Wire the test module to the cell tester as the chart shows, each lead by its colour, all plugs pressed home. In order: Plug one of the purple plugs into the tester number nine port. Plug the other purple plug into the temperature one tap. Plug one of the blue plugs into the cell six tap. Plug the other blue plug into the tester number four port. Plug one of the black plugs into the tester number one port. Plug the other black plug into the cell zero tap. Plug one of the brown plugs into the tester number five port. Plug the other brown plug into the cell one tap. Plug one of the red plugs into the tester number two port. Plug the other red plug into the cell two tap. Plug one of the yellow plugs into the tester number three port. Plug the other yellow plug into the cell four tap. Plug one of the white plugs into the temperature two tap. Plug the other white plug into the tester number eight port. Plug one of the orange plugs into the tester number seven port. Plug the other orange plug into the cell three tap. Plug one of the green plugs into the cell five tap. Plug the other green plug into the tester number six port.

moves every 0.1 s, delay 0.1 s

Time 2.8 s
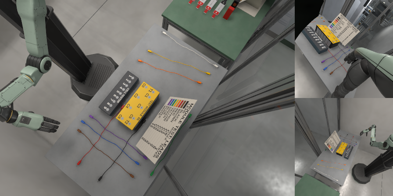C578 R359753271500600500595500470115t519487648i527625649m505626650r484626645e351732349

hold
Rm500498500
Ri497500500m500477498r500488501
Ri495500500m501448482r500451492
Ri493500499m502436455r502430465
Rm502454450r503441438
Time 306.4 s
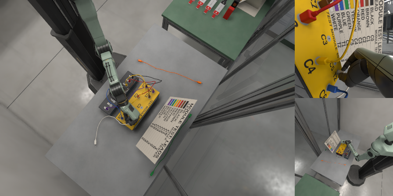C578 R472792272473576441592502460000t523544646i522570648m508553577r486551568e429769391

hold
hold
R497509499
R499505499
R500502499
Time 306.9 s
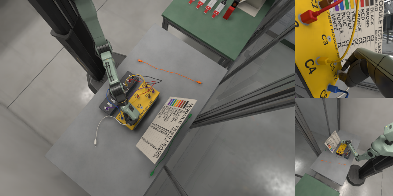C578 R472792272473576441592502460000t523545646i522571648m508553577r486551568e429769391

R500499499
R500499500
R500499500
hold
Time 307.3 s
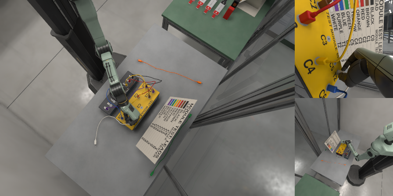C578 R472792272472577442592504460000t524544646i522571648m508553577r486551568e429769390

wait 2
R500502500t501513495i502486495
R500504500t499500500i500499500
Rt500499500i500501500
R500503500
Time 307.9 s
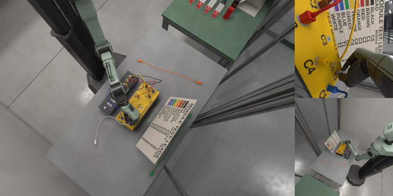C578 R472792272472576442592504460001t523542646i521572649m508553577r486551568e429769391

R501497502t501500500i500500499
R503490506
R504484509
R504481510t500501499
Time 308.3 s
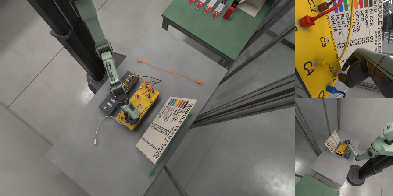C578 R473790274472577442592504460002t524542647i522572648m508553577r486551568e430769391

R504484508t498496501i499502502m500499503r500499504
R503490505t497494502i499503502m500500508r500499506
R502495502t497494502i500503502m500500508r500498508
Rt498496501i500502500m500500504r500499506
